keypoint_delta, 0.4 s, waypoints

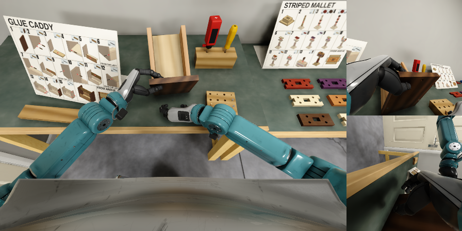R 6 521 312, -14 64 75, -98 -1 -17, 50, tips 15 15 124, 21 79 126, 4 79 125. L -47 396 335, 86 42 28, 9 43 -90, 11, tips 12 -33 123, 22 -59 126, 1 -60 125. Base. Head 0 62. Camera 1366, 0 88 47, 100 0 0

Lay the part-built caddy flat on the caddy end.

R522473474513512483532512501t500504500i500497500m500497500 L501506497497498511499507491t504459477i497532482m504518491 B500500500
